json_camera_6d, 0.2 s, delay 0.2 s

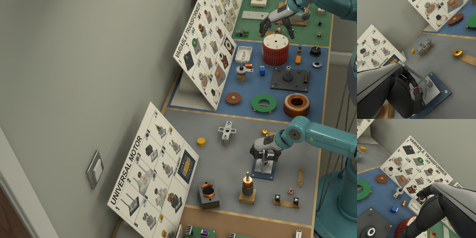R 390 -332 1969, 10 69 72, -96 -13 25, 96, tips 15 -12 123, 21 106 124, 4 106 125. L 304 144 1762, 9 69 72, 96 12 -24, 8, tips 16 -30 107, 18 -62 109, 7 -45 64. Base. Camera 2280, -10 -69 -72
{"right": {"position": [0.390, -0.332, 1.969], "rotation": [-0.261, 0.717, -0.646, -0.960, -0.125, 0.249], "gripper": 0.096, "thumb": [0.015, -0.012, 0.123], "index": [0.021, 0.106, 0.124], "middle": [0.004, 0.106, 0.125]}, "left": {"position": [0.304, 0.144, 1.762], "rotation": [0.253, -0.713, 0.654, 0.963, 0.120, -0.242], "gripper": 0.008, "thumb": [0.016, -0.030, 0.107], "index": [0.018, -0.062, 0.109], "middle": [0.007, -0.045, 0.064]}, "base": [0.000, 0.000, 0.000]}

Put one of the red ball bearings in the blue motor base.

{"right": {"position": [0.390, -0.332, 1.969], "rotation": [-0.261, 0.717, -0.646, -0.960, -0.125, 0.249], "gripper": 0.096, "thumb": [0.015, -0.012, 0.123], "index": [0.021, 0.106, 0.124], "middle": [0.004, 0.106, 0.125]}, "left": {"position": [0.305, 0.150, 1.767], "rotation": [0.253, -0.713, 0.654, 0.963, 0.120, -0.242], "gripper": 0.000, "thumb": [0.017, -0.032, 0.105], "index": [0.018, -0.057, 0.106], "middle": [0.007, -0.045, 0.064]}, "base": [0.000, 0.000, 0.000]}
